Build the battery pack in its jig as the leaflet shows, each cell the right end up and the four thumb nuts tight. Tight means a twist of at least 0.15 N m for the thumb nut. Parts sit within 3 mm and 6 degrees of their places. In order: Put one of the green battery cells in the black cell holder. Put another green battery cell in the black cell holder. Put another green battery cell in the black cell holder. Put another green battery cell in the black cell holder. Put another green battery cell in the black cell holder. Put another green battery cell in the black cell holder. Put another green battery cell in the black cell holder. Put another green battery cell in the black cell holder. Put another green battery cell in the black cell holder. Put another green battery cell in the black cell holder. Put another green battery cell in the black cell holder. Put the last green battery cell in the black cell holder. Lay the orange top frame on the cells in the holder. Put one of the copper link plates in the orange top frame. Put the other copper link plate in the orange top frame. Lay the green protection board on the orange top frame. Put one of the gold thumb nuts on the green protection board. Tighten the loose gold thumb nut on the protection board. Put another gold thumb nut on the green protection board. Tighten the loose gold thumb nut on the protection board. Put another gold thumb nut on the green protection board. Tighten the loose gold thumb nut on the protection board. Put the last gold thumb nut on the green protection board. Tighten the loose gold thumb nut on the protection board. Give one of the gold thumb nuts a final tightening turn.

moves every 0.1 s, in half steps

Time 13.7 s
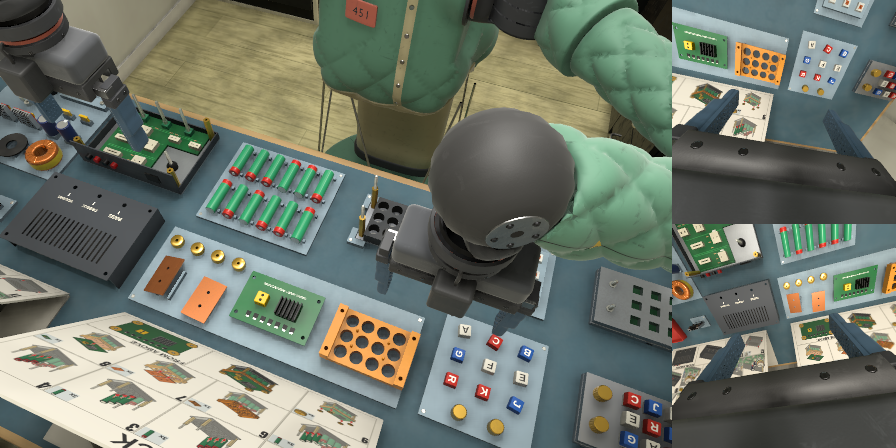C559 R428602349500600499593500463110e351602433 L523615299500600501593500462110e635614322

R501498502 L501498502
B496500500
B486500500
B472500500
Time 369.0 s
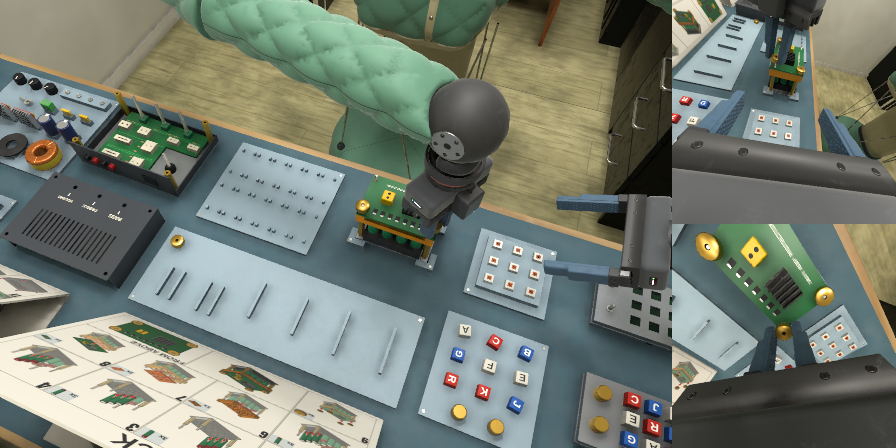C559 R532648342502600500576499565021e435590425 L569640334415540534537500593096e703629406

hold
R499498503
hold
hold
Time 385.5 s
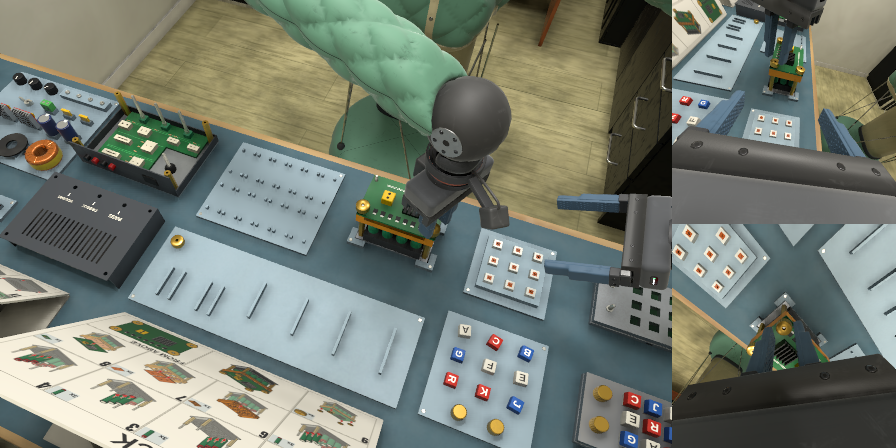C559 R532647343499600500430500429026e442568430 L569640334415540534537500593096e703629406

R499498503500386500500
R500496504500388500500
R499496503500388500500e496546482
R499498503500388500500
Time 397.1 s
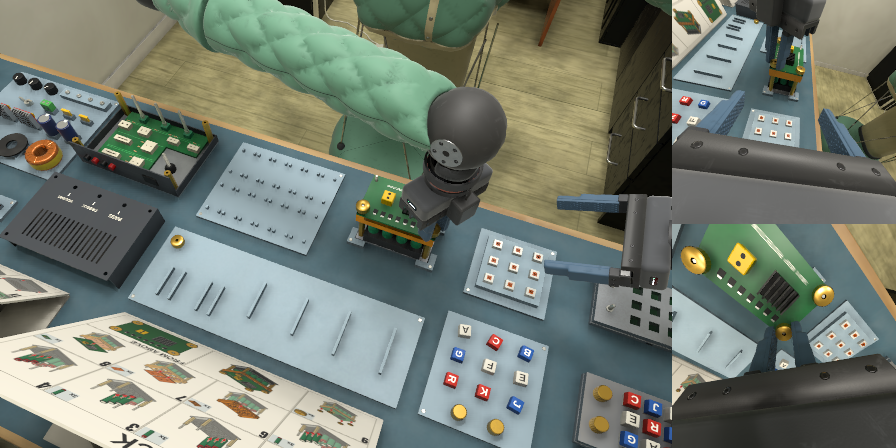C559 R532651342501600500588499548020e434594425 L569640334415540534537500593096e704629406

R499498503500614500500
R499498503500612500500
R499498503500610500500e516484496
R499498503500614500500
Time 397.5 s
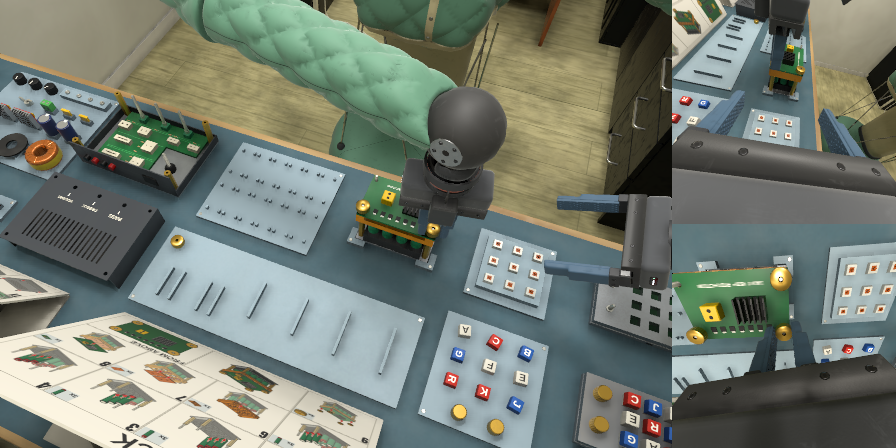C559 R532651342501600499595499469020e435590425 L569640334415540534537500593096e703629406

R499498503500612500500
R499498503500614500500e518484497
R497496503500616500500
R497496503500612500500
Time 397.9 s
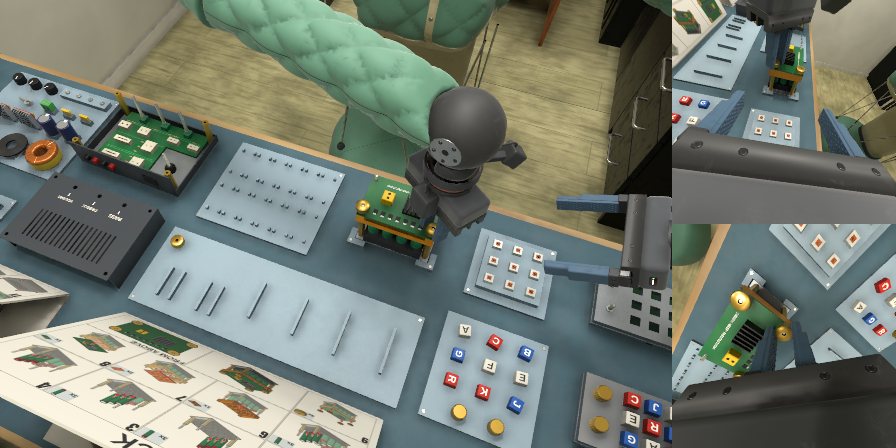C559 R532651343500600499542499409020e436584426 L569640334415540534537500593096e703629406

R497496503500612500500e520480497
R498496505500612500500
R497496503500614500500
R497496503500612500500e524476495
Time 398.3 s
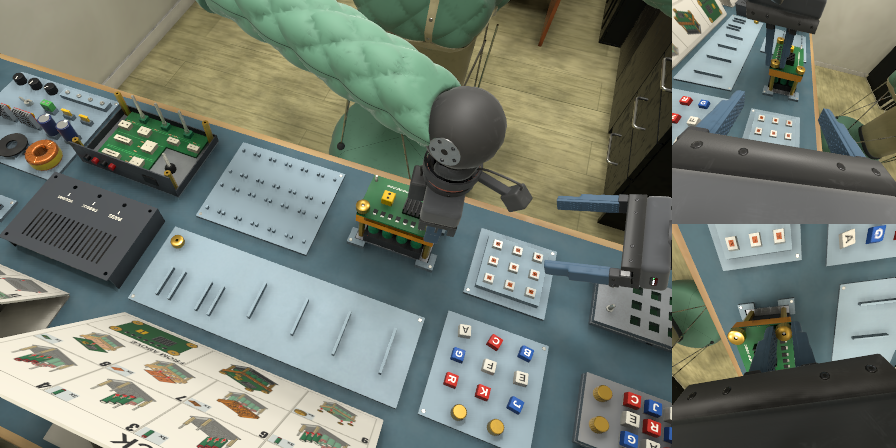C559 R532651343500600499464499407020e438578428 L569640334415540534537500593096e703629406

R499496503502614499500
R499498503500612500500
R499498503500614500500e529474498
R499498503500612500500
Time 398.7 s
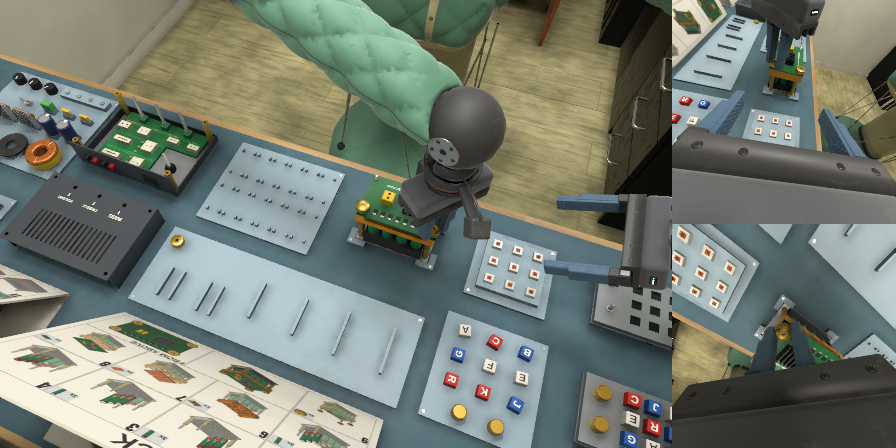C559 R532651343500600500407500463020e441570429 L569640334415540534537500593096e703629406

R499496503500612500500
R499496503500614500500
R499496503502612499500e539470500
R497496503502612499500
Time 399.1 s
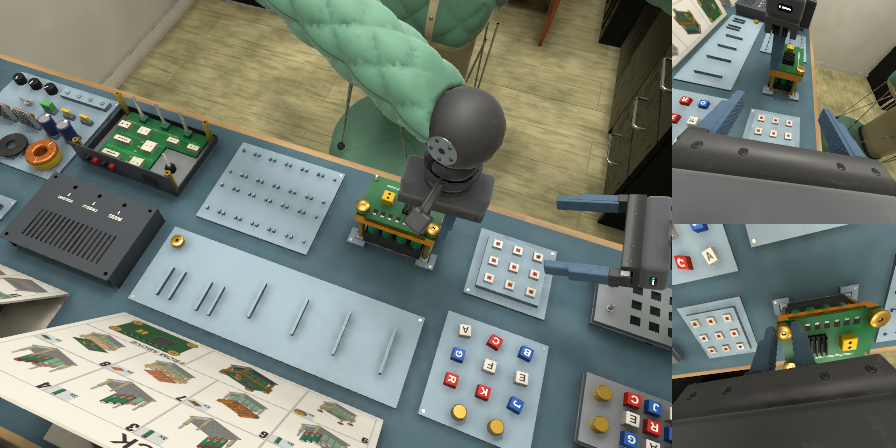C559 R532651343501600501409501542020e446562431 L569640334415540534537500593096e703629406

R497496503501612502500
R497496503501612502500
R497496503501612502500
R497496503500612500500
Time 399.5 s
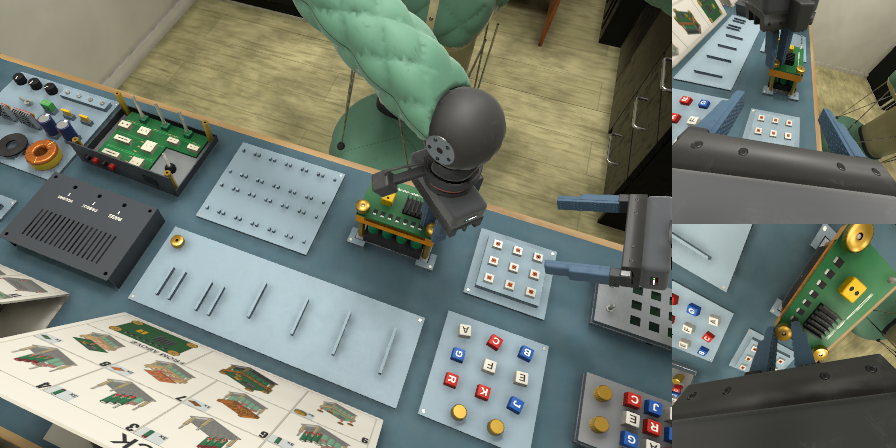C559 R533651343501600500468500595020e453553434 L569640334415540534537500593096e703629406

R497496503500612500500e556466502
R499496503500612500500
R499496503503612501500
R499496503503590501500
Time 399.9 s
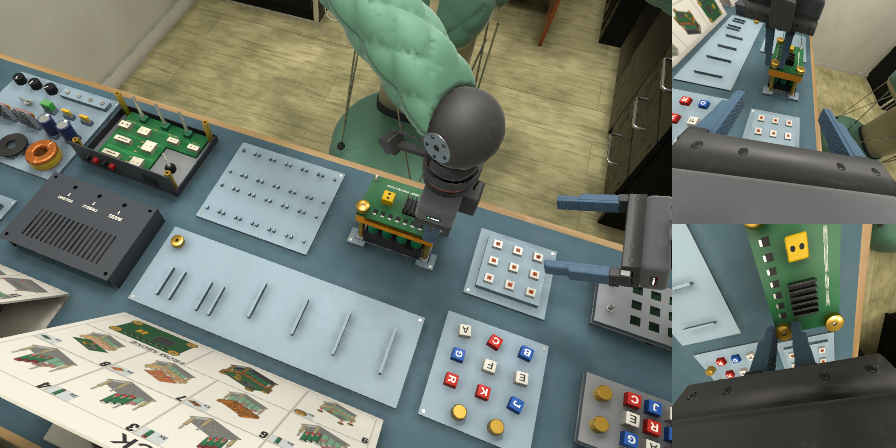C559 R532651343502600500547499588020e463543437 L569640334415540534537500593096e703629406

R499496503500546500500
hold
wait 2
R499496503500500500515
R499496503500500500506
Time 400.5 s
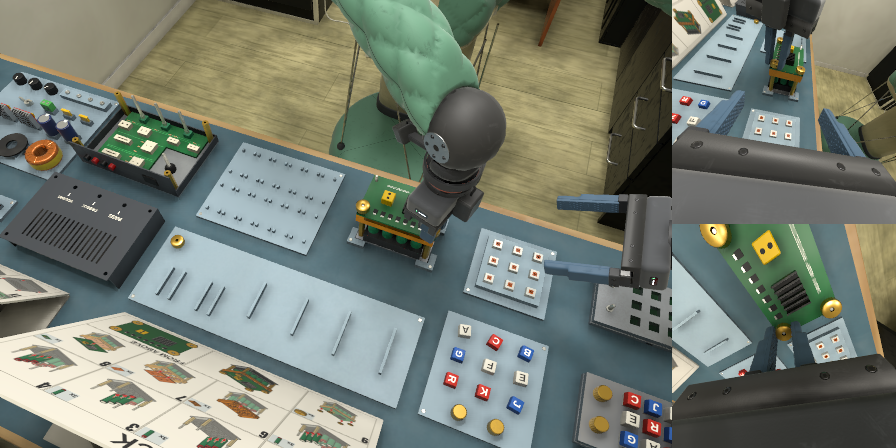C559 R532651343501600500564499577020e466541438 L569640334415540534537500593096e703629406

hold
hold
hold
hold
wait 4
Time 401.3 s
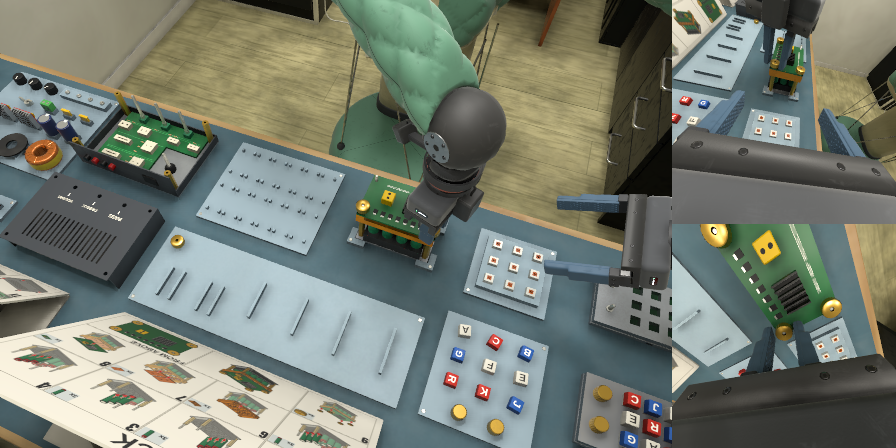C559 R532651342501600500564499577026e466541438 L569640334415540534537500593096e703629406

R500490504500454500500
R500484504500410500500
R496482501498390501500
R496482501498386501500
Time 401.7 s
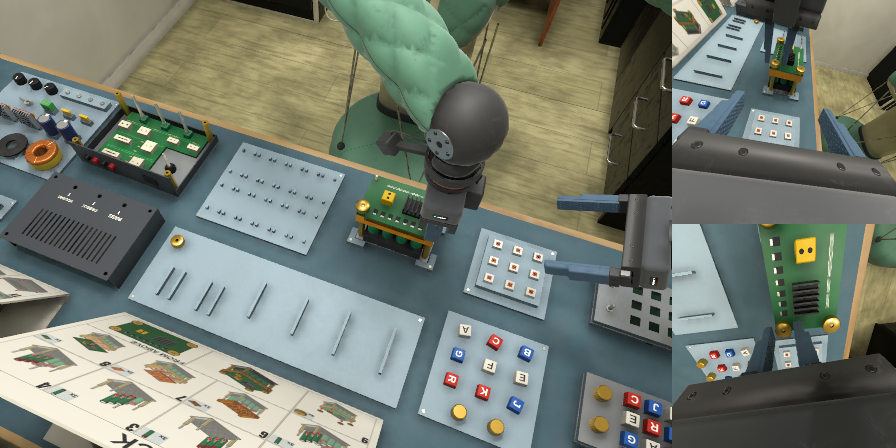C559 R532649343501600500518500598026e458546437 L569640334415540534537500593096e703629406

R499486503500388500500
R501492504500388500500
R501498504500386500500
R499498503498388501500e478556476
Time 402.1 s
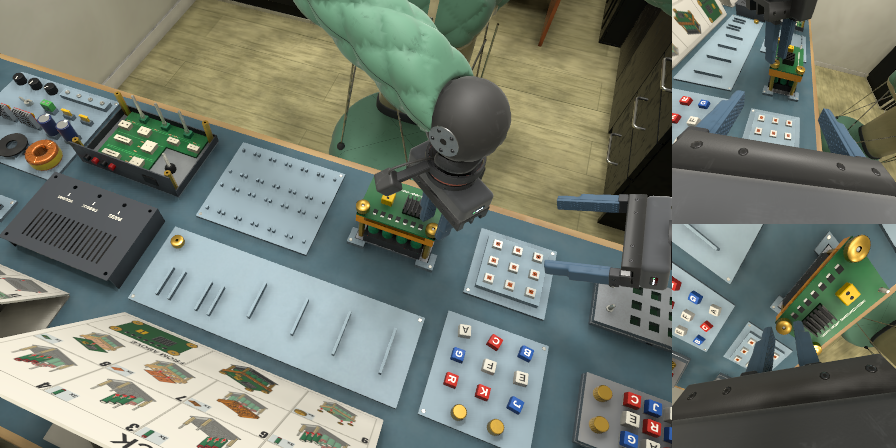C559 R533648343501600501440500580026e449556433 L569640334415540534537500593096e703629406

R499498503498388501500
R499496503500388500500
R500498504500388500500
R499498503500388500500e488552479
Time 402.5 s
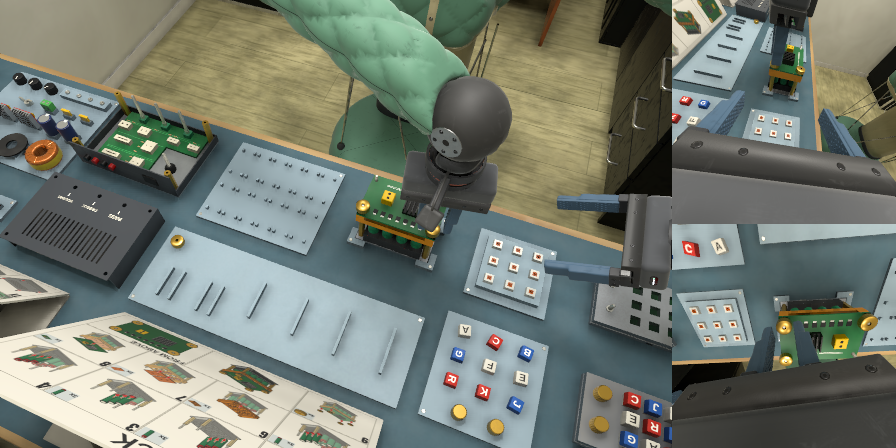C559 R532648344500600501401500511026e444565431 L569640334415540534537500593096e703629406

R499496503500388500500
R499496503500384500500
R499498503500388500500e493550481
R499498503499388498500
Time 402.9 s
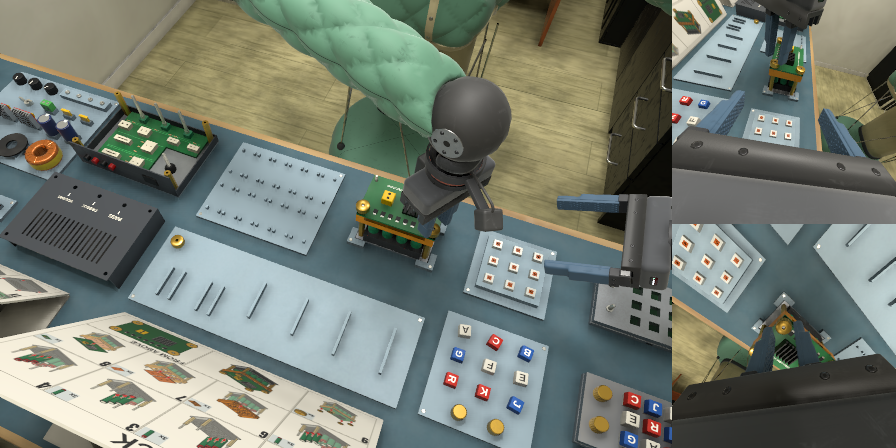C559 R531648343499600500424500436026e440573429 L569640334415540534537500593096e703629406

R501496502499390498500
R499498503498388501500e501544485
R499498503498388501500
R500496504500386500500
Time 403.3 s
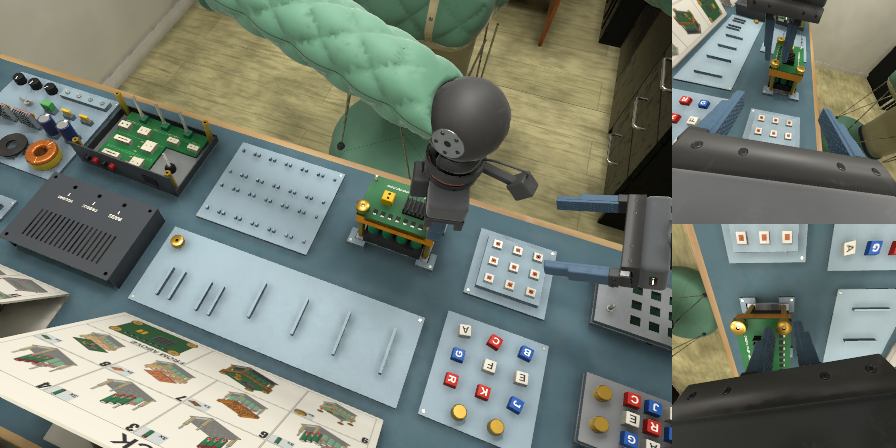C559 R532648343500600499494499400026e437580427 L569640334415540534537500593096e703629406

R499498503500388500500e503538484
R499498503500386500500
R499496503498388501500
R500498504500388500500
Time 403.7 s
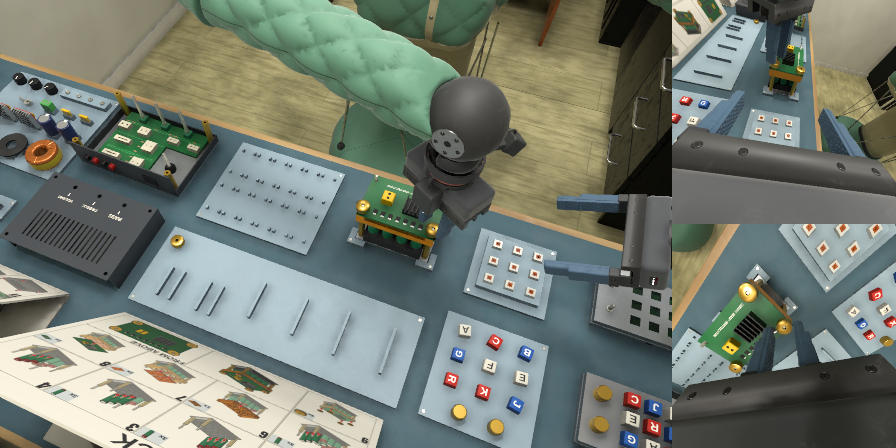C559 R531648343500600499568499427026e435586426 L569640334415540534537500593096e704628406

R499498503500388500500
R499498503500388500500e508530488
R499498503498386501500
R499494503498386501500
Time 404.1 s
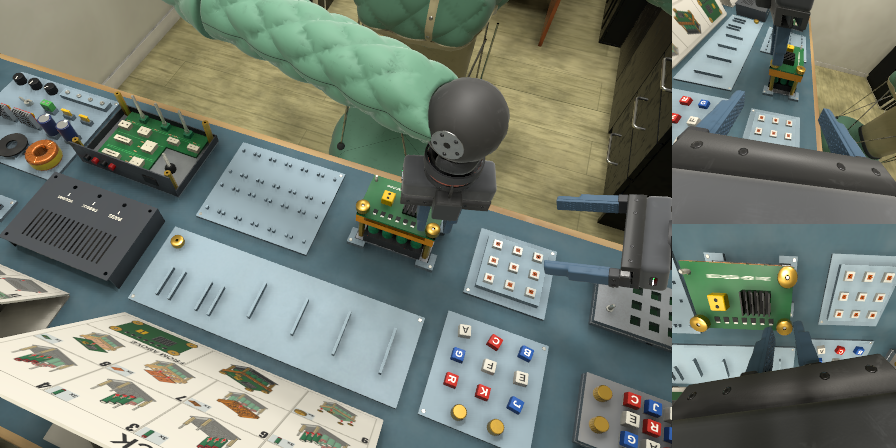C559 R532648342501600499600499499026e434591425 L569640334415540534537500593096e703629406

R499496503500386500500
R501500502500396500500
R501506502500432500500
R501512502500474500500
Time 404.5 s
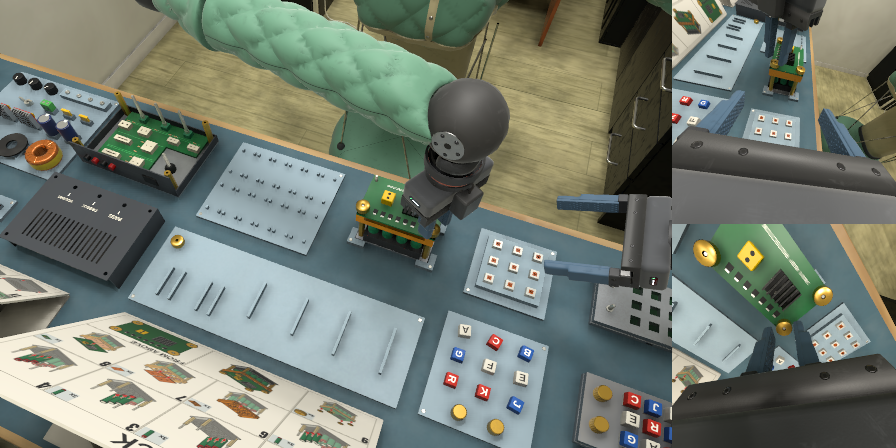C559 R532648342501600500577499563026e434596424 L569640334415540534537500593096e703629406

R499514503
R499512503
R499506503
hold
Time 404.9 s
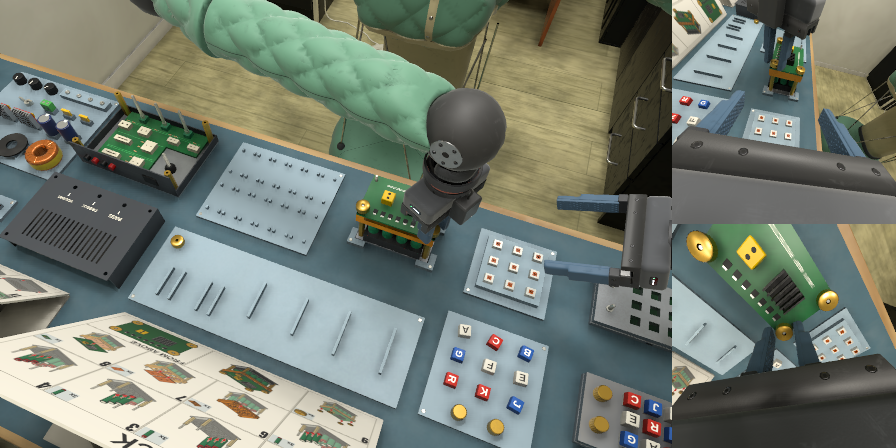C559 R532651342501600500576499565026e434597424 L569640334415540534537500593096e704629406

hold
hold
R499496503500500500474
hold
hold
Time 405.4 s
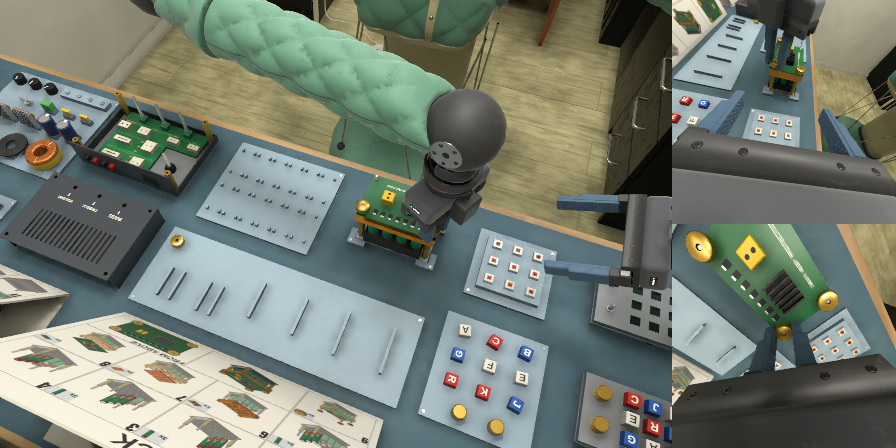C559 R532651342501600500576499565021e434597424 L569640334415540534537500593096e704629406

hold
R499496503498524501500e513496495
R499496503500568500500
R499496503500600500500
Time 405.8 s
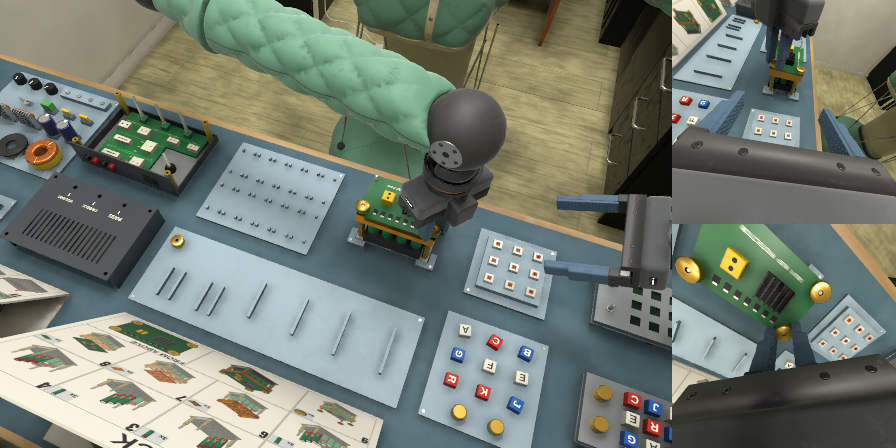C559 R532651342501600500592499539020e434596424 L569640334415540534537500593096e703629406

R499496503500610500500
R499496503500610500500e514486497
R499496503500610500500
R499496503500610500500
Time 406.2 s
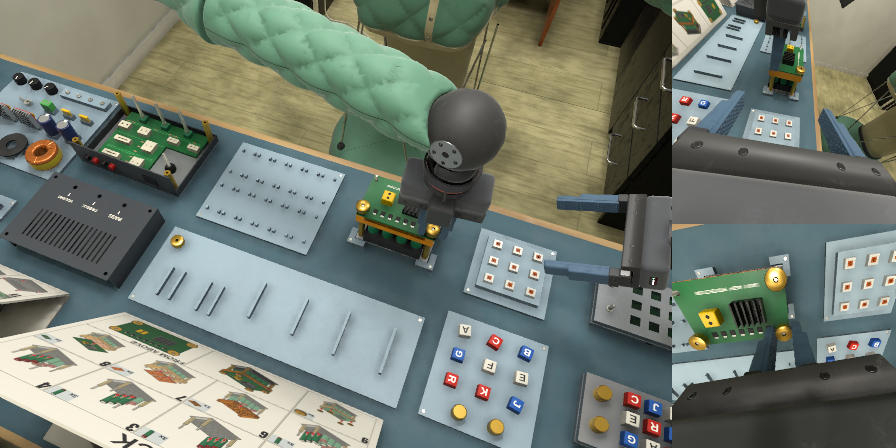C559 R532651342501600499592499461020e435591425 L569640334415540534537500593096e703629406

R499496503500612500500
R499496503500610500500e518482496
R499496503500612500500
R499496503500612500500
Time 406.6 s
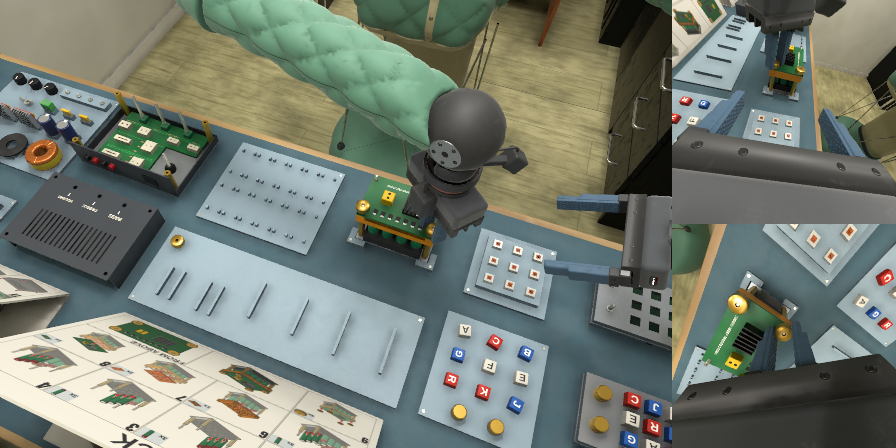C559 R531651343500600499537499407020e436586426 L569640334415540534537500593096e703629406

R500496504500610500500
R500496504500588500500
R499496503500544500500e515494494
hold
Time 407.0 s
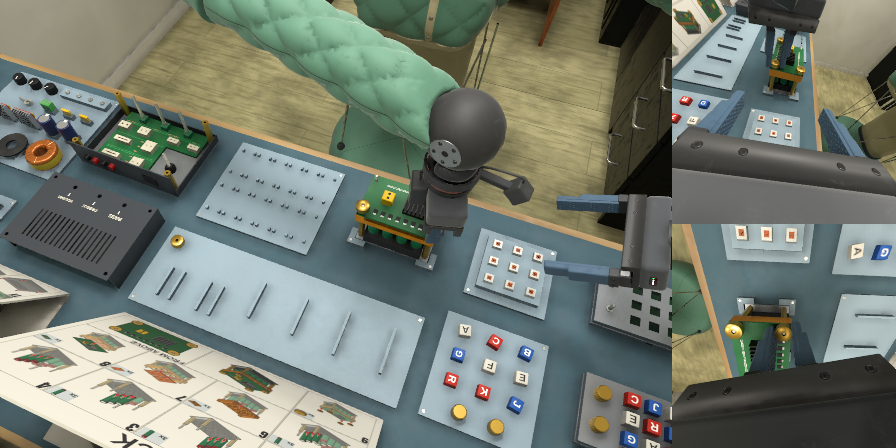C559 R531652343499600499488499401020e437582427 L569640334415540534537500593096e703629406

hold
hold
R499496503500526500500
R499496503500552500500
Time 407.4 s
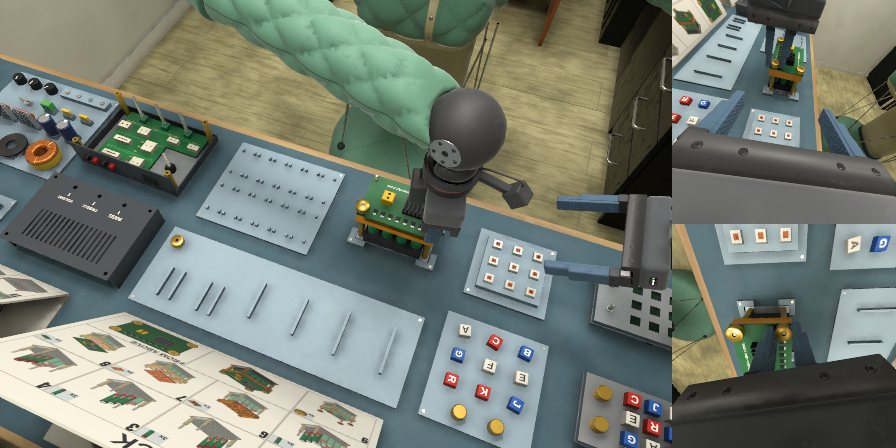C559 R531652343499600499476499403020e437581427 L569640334415540534537500593096e704629406

R499496503500564500500
R499494503500560500500
R499494503500540500500
hold
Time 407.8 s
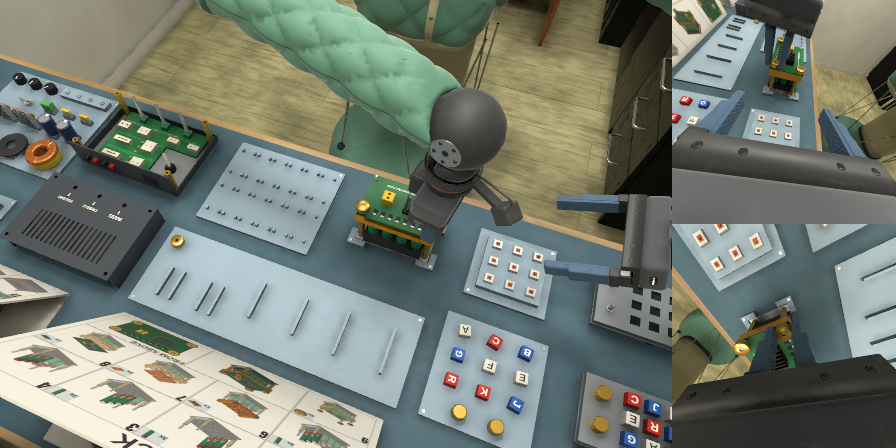C559 R531652343499600500445499417020e438579427 L569640334415540534537500593096e703629406

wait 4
R499492503
hold
hold
R499492503499526498500
R499492503499552498500e518492496
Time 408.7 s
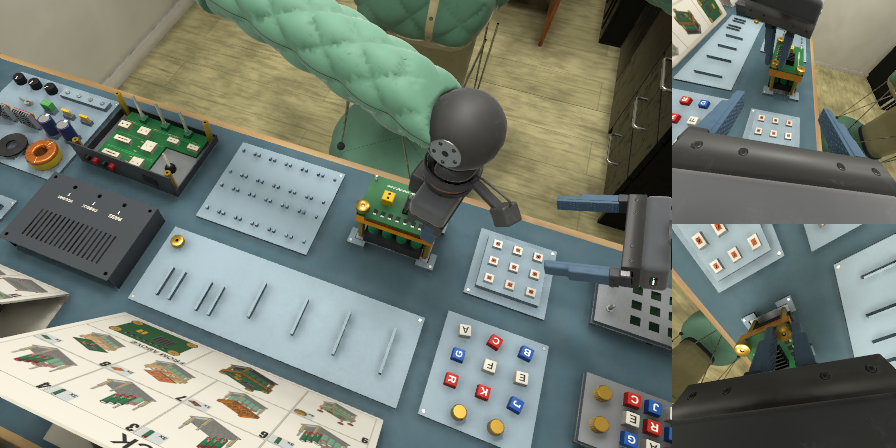C559 R532652343499600500440499420020e438578427 L569640334415540534537500593096e704629406

R499492503500564500500
R499492503500560500500
R499492503500540500500
hold
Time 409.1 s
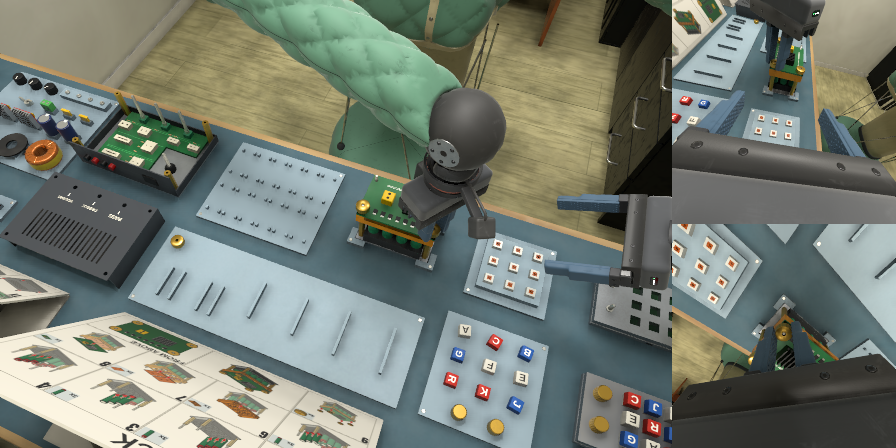C559 R532651343500600500414500449020e439574428 L569640334415540534537500593096e704629406

hold
hold
R499492503500526500500
R499492503500552500500
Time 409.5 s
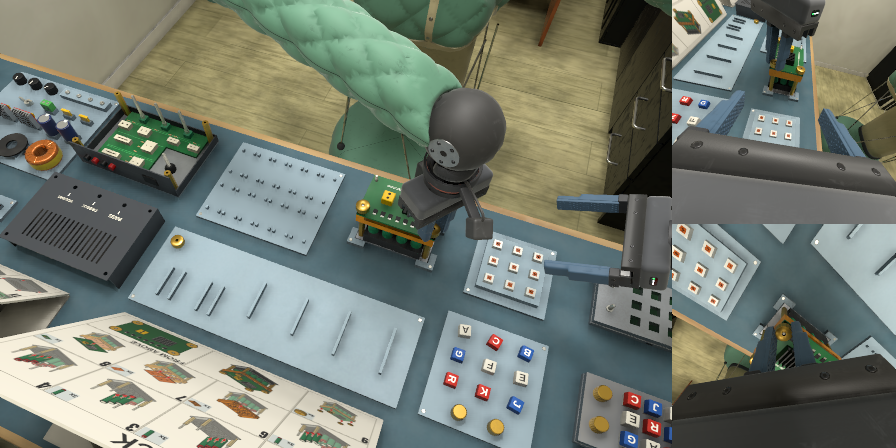C559 R532651343500600500411500455020e440574429 L569640334415540534537500593096e704629406

R499492503500566500500
R499492503500562500500
R498492501500538500500
hold
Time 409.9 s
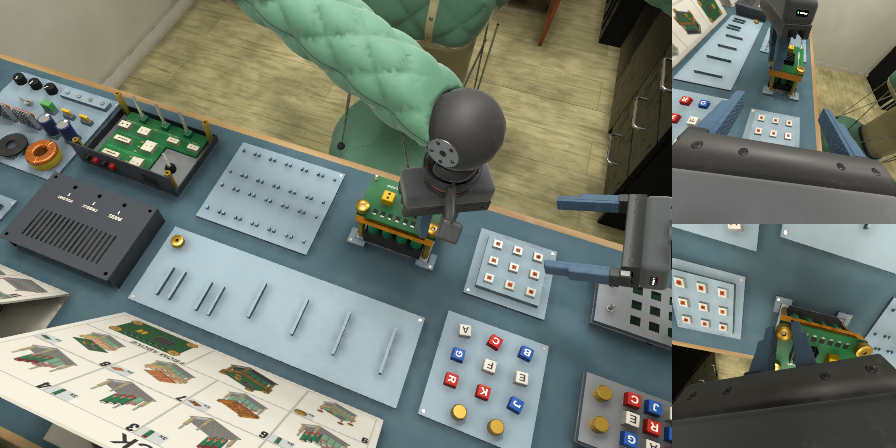C559 R532651343500600501400500492021e441571429 L569640334415540534537500593096e704629406

R499494503500504500500
hold
hold
R499494503498524501500e519496493
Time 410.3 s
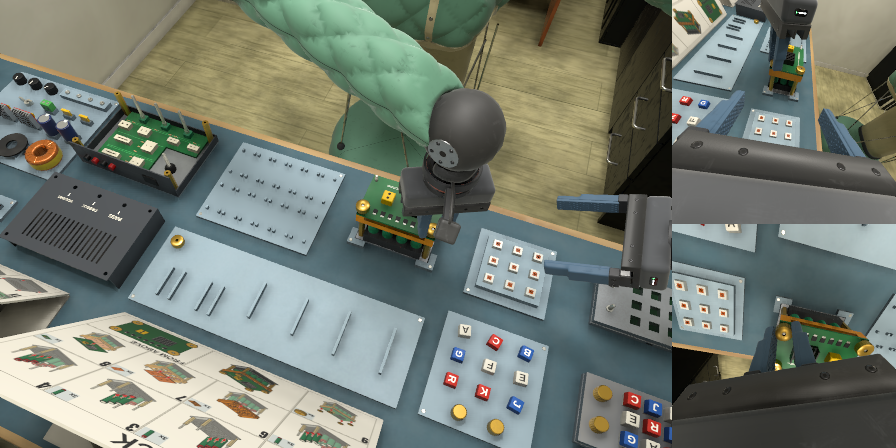C559 R532651343500600501400500494021e441571429 L569640334415540534537500593096e703629406

R499494503498546501500
R499494503500536500500
R499494503500516500500
hold
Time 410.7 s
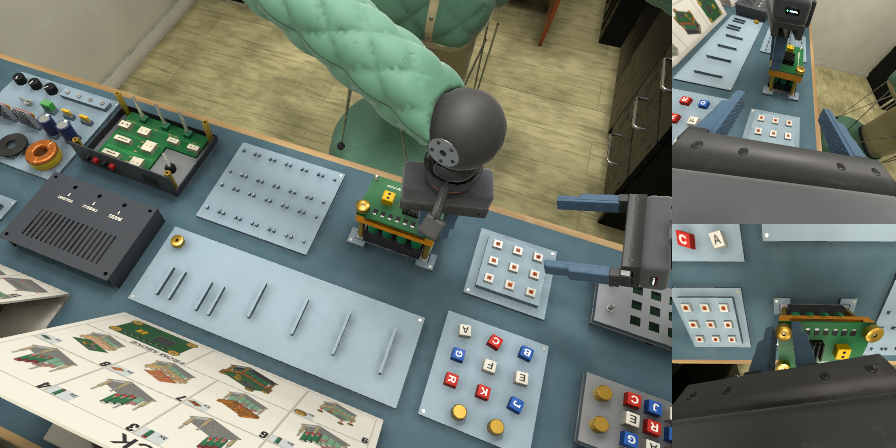C559 R532651343500600501401500515021e443568430 L569640334415540534537500593096e703629406

hold
R499494503500524500500
R497494503500544500500
R497494503500538500500
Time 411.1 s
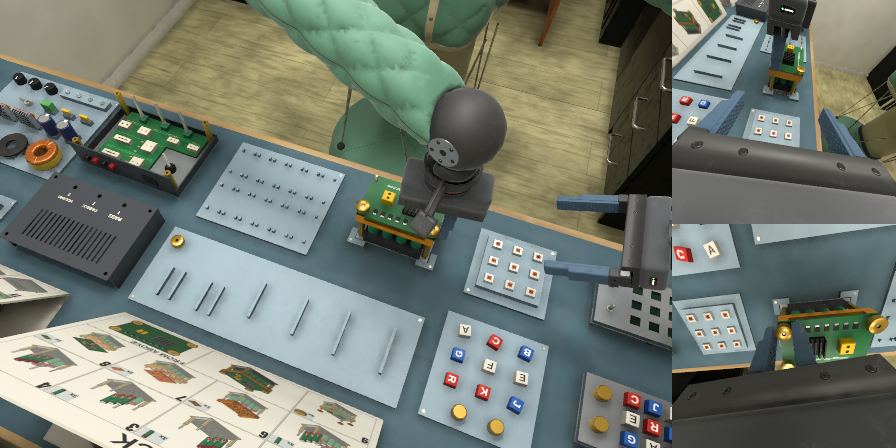C559 R532651343500600501405500531021e443566430 L569640334415540534537500593096e703629406

hold
hold
hold
R499494503500524500500
